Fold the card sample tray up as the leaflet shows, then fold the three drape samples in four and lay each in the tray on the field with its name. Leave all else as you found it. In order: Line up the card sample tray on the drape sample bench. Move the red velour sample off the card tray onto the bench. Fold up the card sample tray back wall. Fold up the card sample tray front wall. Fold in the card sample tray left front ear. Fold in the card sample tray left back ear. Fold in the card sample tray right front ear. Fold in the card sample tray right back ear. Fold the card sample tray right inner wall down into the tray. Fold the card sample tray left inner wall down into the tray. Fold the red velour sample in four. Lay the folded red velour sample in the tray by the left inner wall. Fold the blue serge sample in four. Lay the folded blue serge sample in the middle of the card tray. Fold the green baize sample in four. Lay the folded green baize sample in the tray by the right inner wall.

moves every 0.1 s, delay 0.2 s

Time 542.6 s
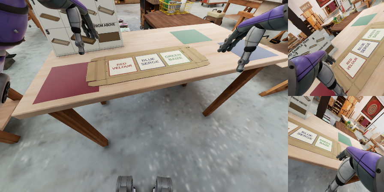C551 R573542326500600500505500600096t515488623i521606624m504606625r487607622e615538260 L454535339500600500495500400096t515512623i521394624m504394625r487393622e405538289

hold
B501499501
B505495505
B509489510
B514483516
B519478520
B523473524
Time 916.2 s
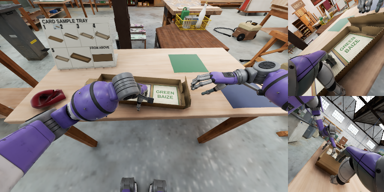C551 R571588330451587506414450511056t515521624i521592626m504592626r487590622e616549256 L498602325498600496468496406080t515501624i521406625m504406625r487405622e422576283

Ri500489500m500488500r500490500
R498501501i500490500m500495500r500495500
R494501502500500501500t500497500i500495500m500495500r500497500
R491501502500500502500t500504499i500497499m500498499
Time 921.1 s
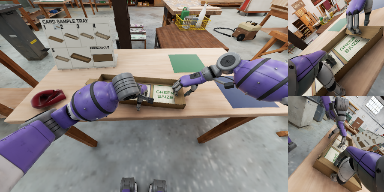C551 R551598332490599502401490513027t515527623i521569624m504571624r487567622e611547266 L498602325498600496468496405081t515501624i521406625m504405625r487405622e422576283

R503505500499500495500
R503505500499500495500
R503506500498500495500r500499500
R502506501499500495500
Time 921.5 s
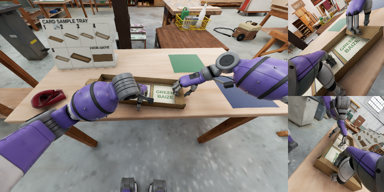C551 R551598332494600501401494513027t515528623i521569624m504571624r487567622e611545267 L498602325499600496468496406081t515501624i521406625m504405625r487405622e422576283

R502506501499500496500
Rt500502500i500498500m500498500
hold
Ri500498500
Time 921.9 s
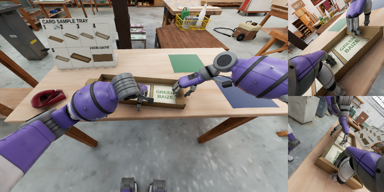C551 R552599332500600501401500512026t515529623i521569624m504571625r487567622e610545268 L498602325499600496468496406081t515501624i521406625m504405625r487405622e422576283

hold
Rr500499500
hold
hold
Lm500499502
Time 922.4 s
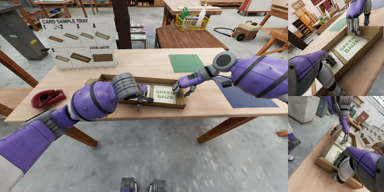C551 R552599332500600500401500512024t515530623i521569625m504570625r487567622e610545268 L498602325499600496468496406081t515501624i521406625m504405625r487405622e422576283

R502504500
hold
R503504500r500499500
R502504500m500499500
hold
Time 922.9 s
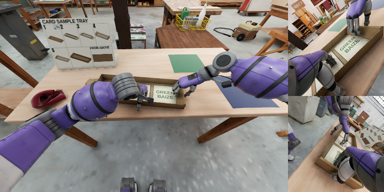C551 R552600332500600500401500512024t515530623i521568625m504570625r487567622e610545268 L498602325499600496468496406080t515501624i521406625m504406625r487405622e422576283

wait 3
Rr500499500
hold
Rt500501500i500497500m500498500
hold
hold
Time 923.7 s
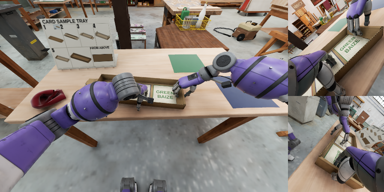C551 R552600332500600500401500512023t515531623i521568625m504569625r487566622e610545268 L498602325499600496468496406080t515501624i521406625m504406625r487405622e422576283

Rr500499500
hold
hold
Rr500499500
hold
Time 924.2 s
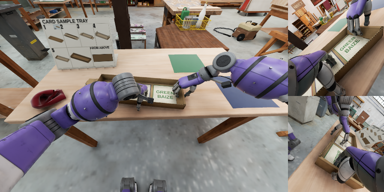C551 R552600332500600500401500512022t516531623i521567625m504568625r487566622e610545268 L498602325499600496467496406080t515501624i521406625m504406625r487405622e422576283

Lm500498501
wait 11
R503503500
Lm500499502
R503503500r500499500
R503503500
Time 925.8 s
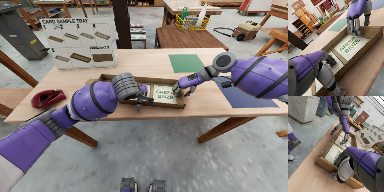C551 R552600332500600500401500512022t516531623i521567625m504568625r487566622e610545268 L498602325499600496467496406081t515501624i521406625m504405625r487405622e422576283

R504503500
hold
R504503500r500498499
hold
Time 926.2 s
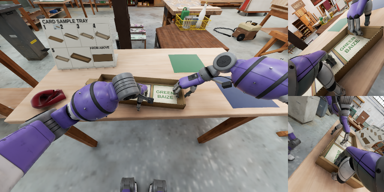C551 R552600332500600500401500512022t516531623i521568625m504568625r487566622e611545268 L498602325499600496467496406080t515501624i521406625m504406625r487405622e422576283

R504503501
R504503501r501499500
R504503500
hold
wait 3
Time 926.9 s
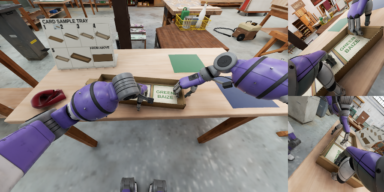C551 R553600332500600500401500512023t516531623i521569625m504569625r488567622e611545268 L498602325499600496467496406081t515501624i521406625m504405625r487405622e422576283

hold
hold
hold
Lm499498501
hold
hold
hold
hold
hold
hold
Lm500499501
hold
hold
hold
hold
Lm500499502
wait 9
R504503500
hold
R505503500
hold
R506503500
Rr500498499
R506503500
R505503500
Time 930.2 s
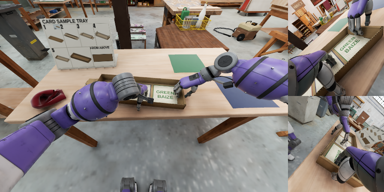C551 R553600332500600500401500512023t516531623i521569625m504570625r488568622e611545268 L498602325499600496467496406081t515501624i521406625m504405625r487405622e422576283

R505503500r500499500
R505503500
hold
R505503500 Lm499499502
hold
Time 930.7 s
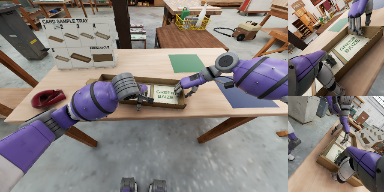C551 R554600332500600500401500512024t516531623i521570625m504570625r488569622e611545267 L498602325499600496467496406081t515501624i521406625m505405625r487405622e422576283

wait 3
Rt501510501i500501500m500501500r500501500 Lm498499501
Rt503519496i500496500m500496500r500496500
Rt503521494i501493501m499493501r499490499
Rt503521491
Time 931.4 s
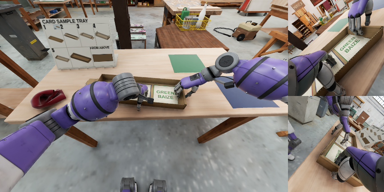C551 R554600332500600500401500512017t517540623i521572626m504572626r487570622e611545267 L498602325499600496467496406081t515501624i521406625m504405625r487405622e422576283

Rt504527486 Lm499500501
Rr501491498
Rm501492499
Ri500492498
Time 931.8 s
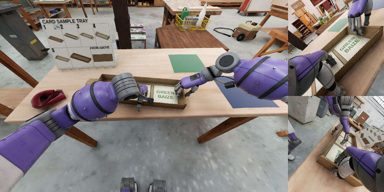C551 R554600332499600501401499512014t517542623i522571627m503571628r486569623e611545267 L498602325499600496467496406081t515501624i521406625m504405625r487405622e422576283

hold
R503504500
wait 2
R503505500
R503507500
R503508500
R503509500 Lm499501502
R503510500
R503511500
R503513500
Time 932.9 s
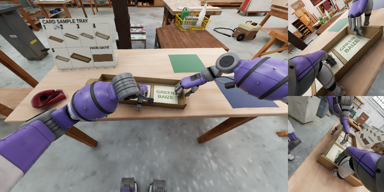C551 R554600332499600502401498511014t517542623i522571627m504571628r486569623e611545267 L498602325499600496467496406081t515501624i521406625m504405625r487405622e422576283

hold
R504513500
hold
Lm499502501
hold
R503512500t503520490i500494499m500494499r501493498 Lm498503501
R502508500t501507498i500498500m500498500r500498500
R500504499t500499500i500501500m500501500r500501500
R500503499t500499500i500501500m500501500r500501500
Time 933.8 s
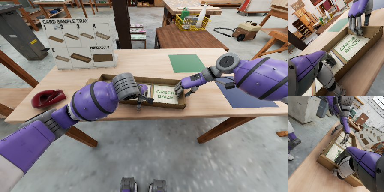C551 R554600332499600501401498511015t517542623i522572627m504572628r487569623e611545267 L498602325499600496467496406081t515501624i521406625m504405625r487405622e422576283

Rt500499500i500502500m500502500r500502500 Lm499502502
Rt500498500i500502500m500502500r500502500
Rt500492500i500504499m500504499r500504499
R500502501t499485501m500503498r501504499
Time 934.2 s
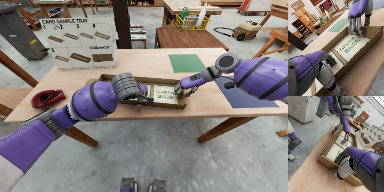C551 R554600332500600500401500512019t517540623i522574627m503574628r486572623e611545267 L498602325499600496467496406080t515501624i521406625m504406625r487405622e422576283

Ri499501498m501501497r501502498
Rt499491501i499499499m501498498
Ri499498499m501497498r501498499
R500503501i499497499m500496499
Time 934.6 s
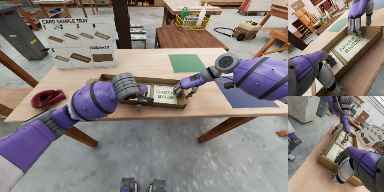C551 R554601332500600500401500512038t516525624i521578625m504578625r487576621e611545267 L498602325499600496467496406080t515501624i521406625m504406625r487405622e422576283

R500504501i499496500m500495499r500498500
R500504501i500496500r500498500
R500504501m500496500
R500505502i500497500
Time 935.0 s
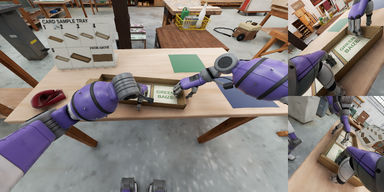C551 R554601332500600500401500512036t515524624i520575625m504575624r488574621e611546267 L498602325499600496467496406080t515501624i521406625m504406625r487405622e422576283

R500505502i500498500
R500505501m500498501 Lm499501501
hold
R500503500r500499500
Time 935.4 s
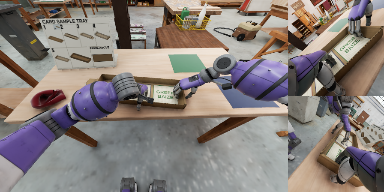C551 R554602332500600500401500513035t515524624i521574625m504573625r488573621e610546268 L498602325499600496467496406080t515501624i521406625m504406625r487405622e422576283

Rm500499500
Ri500499501
Rt500501500i500500501m500501500r500497501
Rt501514500r498494502 Lm500501501
Rt503523496i500497500m500497500r500497500
Rt503524494i501494501m499494502r499491500
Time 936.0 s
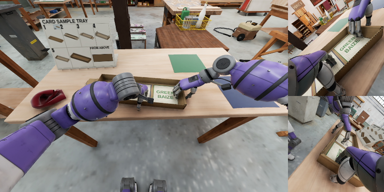C551 R553603332500600500401500513032t516527625i521574626m504574625r487571622e610546267 L498602325499600496467496406080t515501624i521406625m504406625r487405622e422576283

Rt503522492m500487496r500487496
Rt504527488m500487495
Rm500489495 Lm499502502
Rm500491497
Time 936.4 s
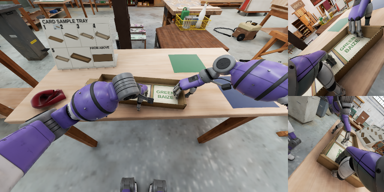C551 R553602332499600500401499512018t517538624i521572627m504571625r486569622e610546268 L498603325499600496467496406081t515501624i521406625m505405625r487405622e422576283

Rt503527488
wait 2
R502503501500501501500 Lm498501502
R503503501500501504500
R504502500500501505500 L499509498
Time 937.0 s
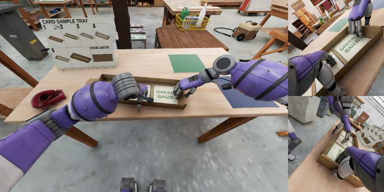C551 R553602332499600500401499512018t517539624i521573627m503571625r485569622e610547268 L498602325499600496467496406080t515501624i521406625m504406625r487405622e422576283

R505501500500502505500
R505501501501502505500
R505501501501501505500i500494499
R504500501501501506500t503522489m501489496r502486496 L498510499m499501501
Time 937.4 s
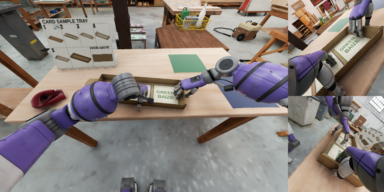C551 R554603332492600501401492512016t517541623i522573627m503572626r485571622e611548265 L499602325499600496467496406080t515501624i521406625m504406625r487405622e422576282

R504500501500502506500t503521490
R504499501500502506500
R504499501501501505500 L498510498
R504498501501501504500
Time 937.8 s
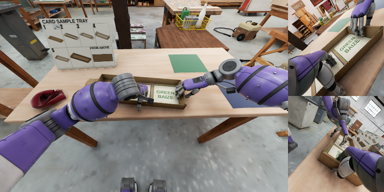C551 R555603332484599501402484511012t517544622i522572627m504571625r485570622e612550264 L499603325499600496467496406080t515501624i521406625m504406625r487405622e422577282

R503498501 Lm500501502
hold
Lm500500502
hold
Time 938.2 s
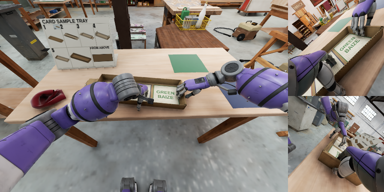C551 R555603332480598502403480511010t517546622i522572627m504571625r486570622e612550263 L499603325499600497467496406080t515501624i521406625m504406625r487405622e422577282

hold
hold
Lm499500502
R503498501
R504498501500501502500
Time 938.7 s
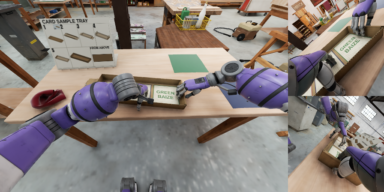C551 R555603332480598502403480511010t517546622i522571627m504571625r486570622e612550263 L498603325499600497467496406080t515501624i521406625m504406625r487405622e422577282

hold
R504497501
R504498501501502501500
R505498501501502502500 L498510499
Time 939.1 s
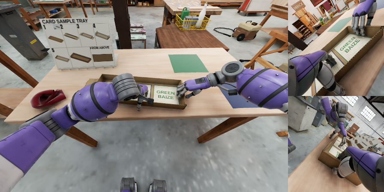C551 R556603331478598502403478511009t517547621i522571627m504571625r486570622e612551263 L499603325499600497467497406080t515501624i521406625m504406625r487405622e422577282

R505497501
hold
Lm498500503
hold
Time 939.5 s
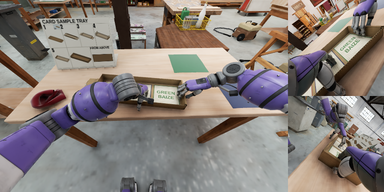C551 R556603331477597502403477511008t517548621i522571627m504571625r486570622e612551262 L499603325499600497467497406080t515501624i521406625m505406625r487405622e422577282

hold
Rt503520488i500490499m500493501r501493500 Lm497499502
Rt504521486i500492499r501492500
Rr501491499
Rt503518488i499491499
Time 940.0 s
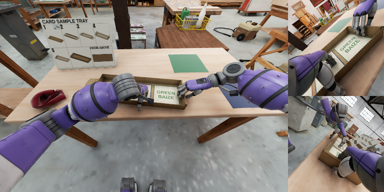C551 R557603331477597503403477511006t518550620i522571628m504571627r486571624e612551262 L499602325499600497467497406080t515501624i521406625m504406626r487405622e422577282

Rt503517489r501490499
Rt503517490 Lm497499501
Rr501491499
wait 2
R501499502499501497500e501494502
R501500502499501495500e501492503
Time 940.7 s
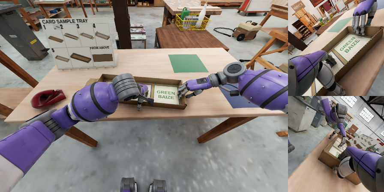C551 R557603331476597503403476511006t518550619i522571628m504571628r486571625e612551262 L499603325499600497466497406080t515501624i521406625m504406625r487405622e422577282

R500500502499501493500
R500500502499502492500
R500501502499502492500
R500502502499501492500
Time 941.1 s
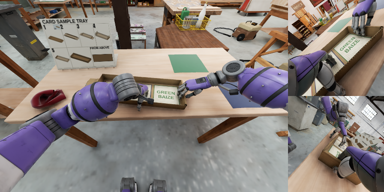C551 R557603332483599502402483511007t518549620i522571628m504571628r486571625e612548264 L499603325499600497466497406081t515501624i521406625m504405625r487405622e422577282

R500503502498501492500
R500504502498501493500
R501504502499501495500
Lm498500502
